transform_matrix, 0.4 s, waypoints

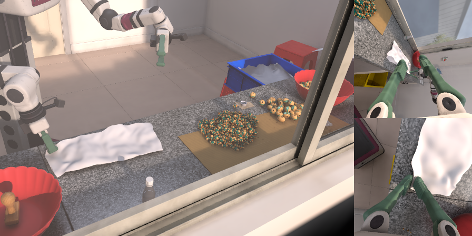R 340 -436 769, 23 11 -97, 71 -70 9, 4. L 575 -59 949, 22 -95 -21, 5 -20 98, 30. Camera 845 -1125 1433, -15 82 -56, 97 23 8
right matrix: 0.671 0.706 0.228 0.340 0.702 -0.703 0.111 -0.436 0.239 0.086 -0.967 0.769; gripper: 0.004
left matrix: 0.974 0.047 0.223 0.575 0.228 -0.202 -0.953 -0.059 0.000 0.978 -0.207 0.949; gripper: 0.030

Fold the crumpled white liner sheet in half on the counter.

right matrix: 0.684 0.708 0.175 0.340 0.689 -0.706 0.165 -0.436 0.241 0.008 -0.971 0.768; gripper: 0.000
left matrix: 0.974 0.047 0.222 0.576 0.227 -0.202 -0.953 -0.059 0.000 0.978 -0.207 0.949
